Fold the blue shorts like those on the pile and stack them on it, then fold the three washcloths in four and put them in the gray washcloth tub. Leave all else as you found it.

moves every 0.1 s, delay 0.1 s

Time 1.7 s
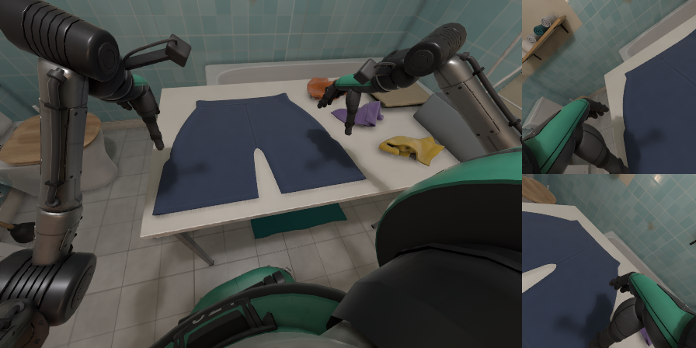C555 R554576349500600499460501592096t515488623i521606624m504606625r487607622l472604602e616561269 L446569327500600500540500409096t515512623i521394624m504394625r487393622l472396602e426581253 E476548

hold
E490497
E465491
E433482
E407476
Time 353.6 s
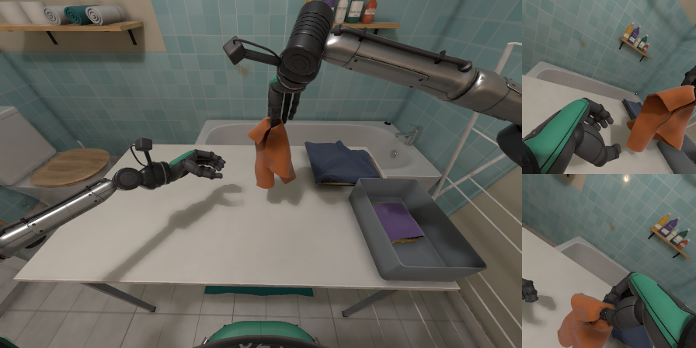C544 R508559357491599509500491600000t515538624i521552626m504549626r488547622l473549609e591528295 L469592350591542501502500400037t515479624i521427626m504427625r488426622l473424609e384569252 E500541

L514505513501516501500
L514506511501515501500
L515506510501515501500
L516507508500515501500
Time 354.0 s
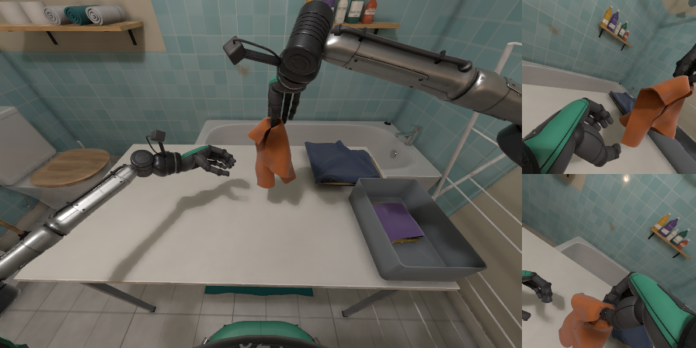C544 R508559357491599509500491600000t515538624i521552626m504549626r488547622l473549609e591528295 L475595355588543478475501403037t515479624i521427626m504427625r488426622l473424609e398579266 E500541

L517507506500516501500
L518508505501516501500
L519508505501515500500
L520508505500515500500
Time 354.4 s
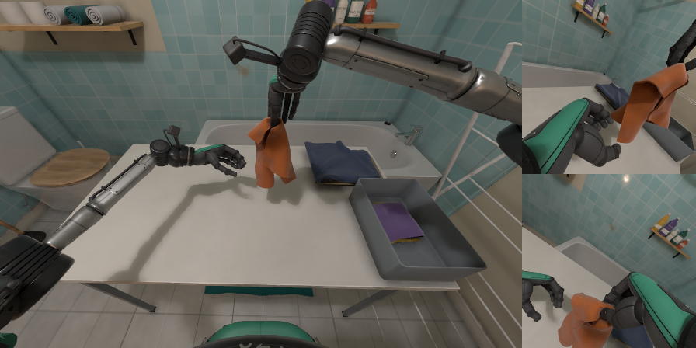C544 R508559357491599509500491600000t515538624i521552626m504549626r488547622l473549609e591528295 L482598357581543460455501411037t515479624i521427626m504427625r488426622l473424609e407579275 E500541

L519508504500515501500
L518508502500512501500
L516507499500507501500
L515507493
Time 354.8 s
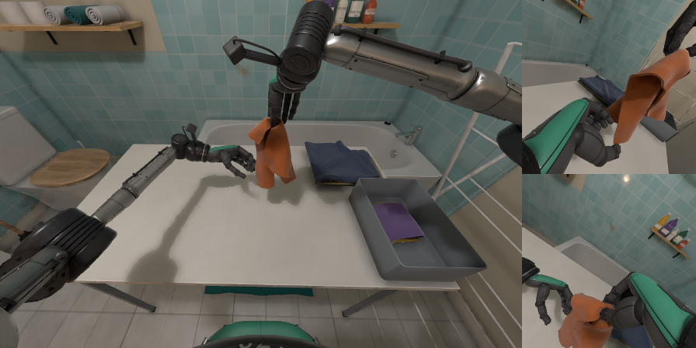C544 R508559357491599509500491600000t515538624i521552626m504549626r488547622l473549609e591528295 L489602358571543444438500422037t515479624i521427626m504427625r488426622l473424609e420577286 E500541

L514508488501500500500
L512507487
L509504489
L505502493
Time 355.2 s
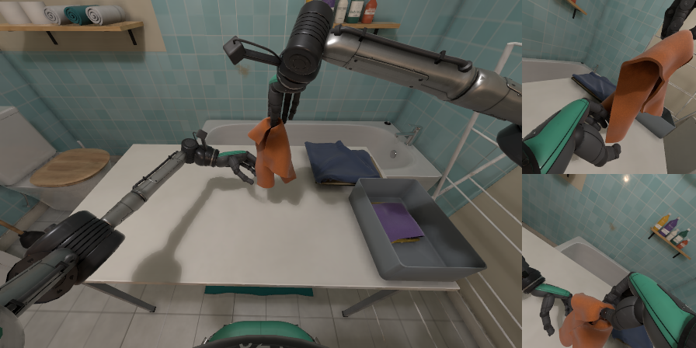C544 R508559357491599509500491600000t515538624i521552626m504549626r488547622l473549609e591528295 L495605354569544442436501423037t515479624i521427626m504427625r488426622l473424609e422579284 E500541

L502501497
hold
hold
hold
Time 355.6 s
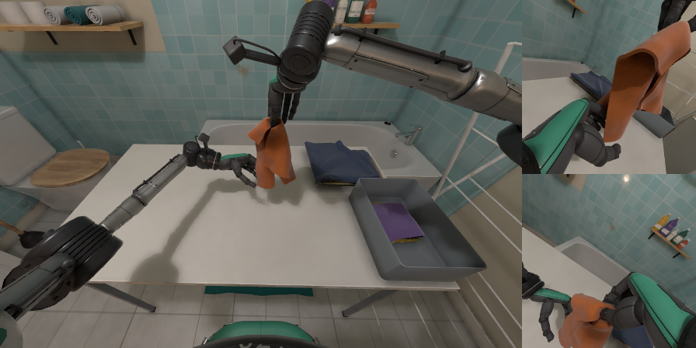C544 R508559357491599509500491600000t515538624i521552626m504549626r488547622l473549609e591528295 L497606352569544443436501423037t515479624i521427626m504427625r488426622l473424609e421581283 E500541

hold
hold
hold
hold
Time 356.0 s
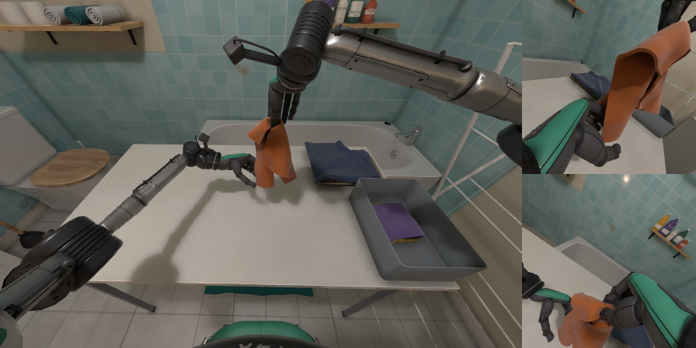C544 R508559357491599509500491600000t515538624i521552626m504549626r488547622l473549609e591528295 L497606352569544443436501423037t515479624i521427626m504427625r488426622l473424609e421581283 E500541

hold
hold
hold
hold
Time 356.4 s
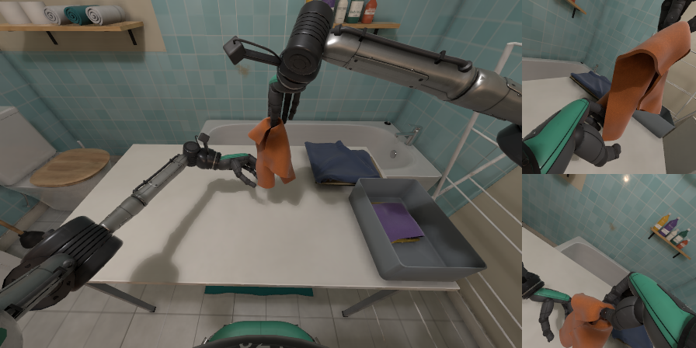C544 R508559357491599509500491600000t515538624i521552626m504549626r488547622l473549609e591528295 L497606352569544443436501423037t515479624i521427626m504427625r488426622l473424609e421581283 E500541

hold
hold
Lt500495500i500506500m500505500r500505500l500504500
hold
Lt500495500i500506500m500505500r500505500l500504500
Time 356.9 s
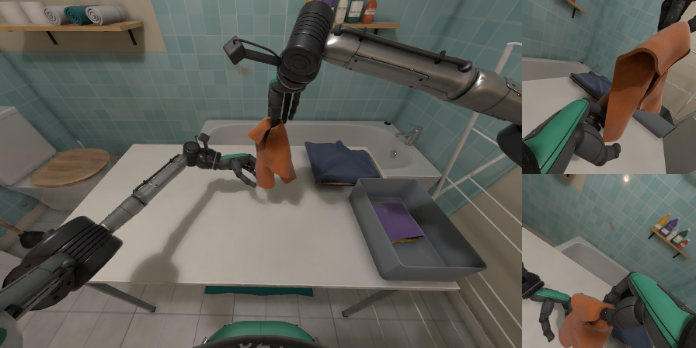C544 R508559357491599509500491600000t515538624i521552626m504549626r488547622l473549609e591528295 L497606352569544443436501423030t515476624i521431626m504431625r488430622l473427609e421581283 E500541

Lt500495500i500506500m500505500r500505500l500504500
Lt500496500i500506500m500505500r500505500l500505500
Lt500496500i500506500m500505500r500505500l500505500
Lt500496500i500507500m500505500r500505500l500505500
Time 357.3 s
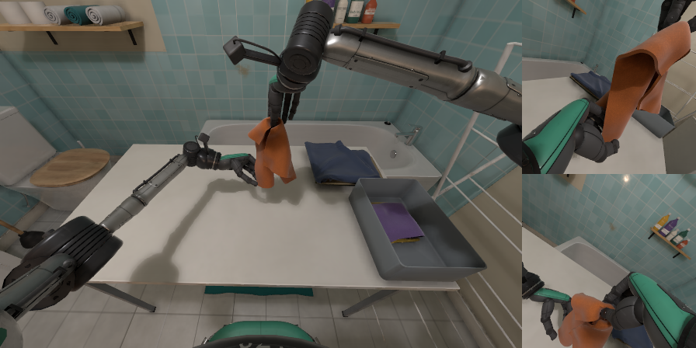C544 R508559357491599509500491600000t515538624i521552626m504549626r488547622l473549609e591528295 L497606352569544443436501423018t515471624i521438626m504437625r488436622l473433609e421581283 E500541

Lt500496500i500506500m500505500r500505500l500505500
Lt500495500i500507500m500505500r500505500l500505500
Lt500495500i500507499m500505500r500505500l500505500
Lt500495500i500507499m500505500r500505500l500505500
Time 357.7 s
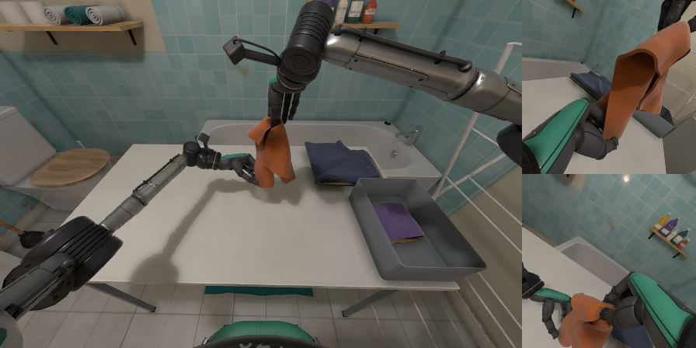C544 R508559357491599509500491600000t515538624i521552626m504549626r488547622l473549609e591528295 L497606352569544443436501423006t515465625i521447626m504443625r488442622l473439609e421581283 E500541

Lt500495500i500506499m500505500r500505500l500505500
Lt500494500i500506499m500505500r500506500l500505500
Lt500493499m500506499r500506500l500506500
Lt500496499m500506500r500506500l500506500
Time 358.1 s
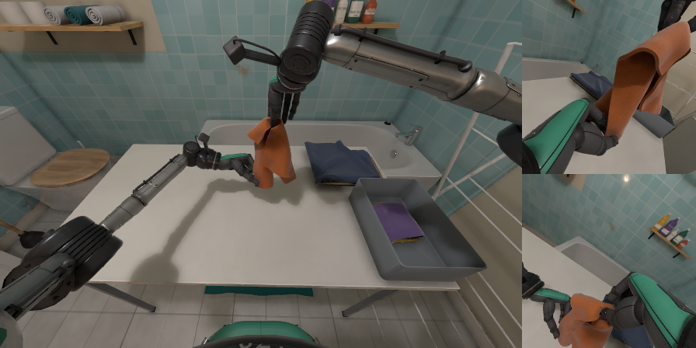C544 R508559357491599509500491600000t515538624i521552626m504549626r488547622l473549609e591528295 L497606352569544443436501423002t515464626i522449626m504447626r488448622l472444609e421581283 E500541

Lt500489497m500502499l500506500
Lt502472489i498514494m500506496
Lt505457478i497522489m501510493
Lt506452472i496527486m501513492
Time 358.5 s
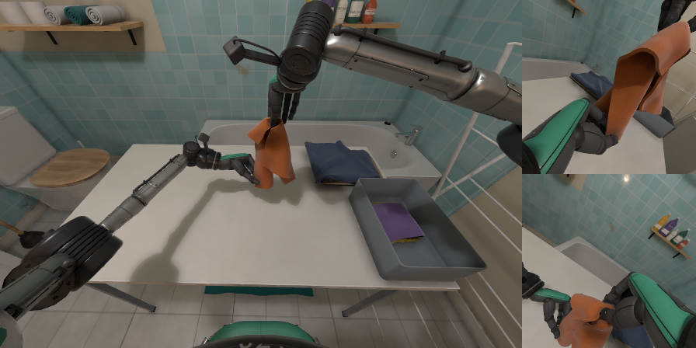C544 R508559357491599509500491600000t515538624i521552626m504549626r488547622l473549609e591528295 L497606352569544443436501423000t516463626i522448626m504448626r488453622l472451610e421581283 E500541

Lt506454472i496527486
hold
Lm497512493
hold
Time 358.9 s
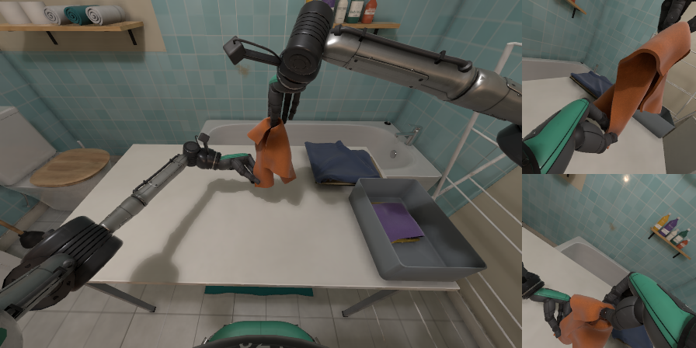C544 R508559357491599509500491600000t515538624i521552626m504549626r488547622l473549609e591528295 L497606352569544443436501423000t516461625i522447626m508449625r488453622l472451610e421581283 E500541

hold
hold
hold
hold
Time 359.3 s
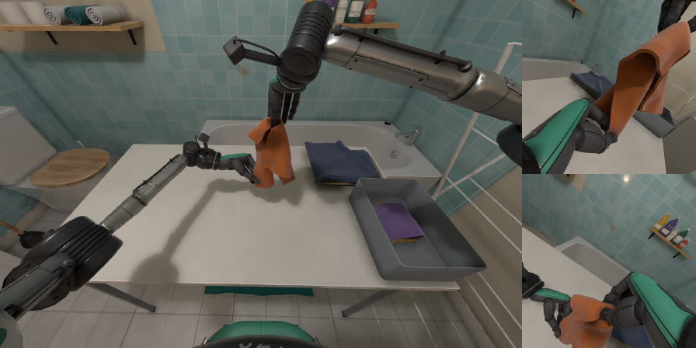C544 R508559357491599509500491600000t515538624i521552626m504549626r488547622l473549609e591528295 L497606352569544443436501423000t516461625i522447626m508449625r488453622l472451610e421581283 E500541

hold
hold
hold
hold
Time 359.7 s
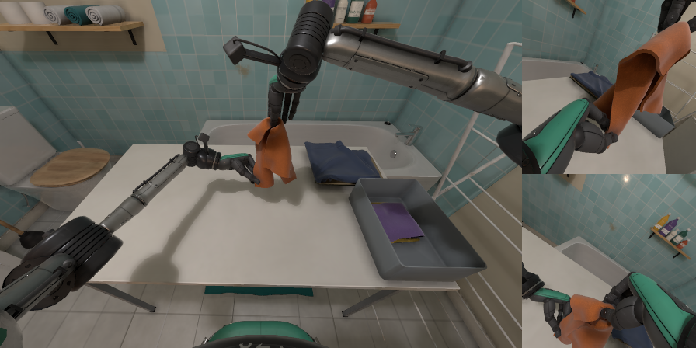C544 R508559357491599509500491600000t515538624i521552626m504549626r488547622l473549609e591528295 L497606352569544443436501423000t516461625i522447626m508449625r488453622l472451610e421581283 E500541

hold
hold
hold
hold
